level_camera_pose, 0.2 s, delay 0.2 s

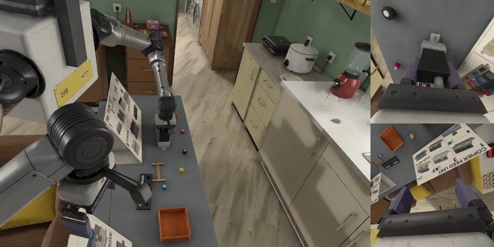R -125 430 277, 0 100 0, -20 0 -98, 94. L -17 845 980, 0 100 4, -99 0 -15, 52. Base. Camera 1791, 7 62 78, 99 -10 0
R469608319500600500480500402094 L496711495500600504401500485052 B500500500

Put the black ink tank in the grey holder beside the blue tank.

L496714495500600504401500484041
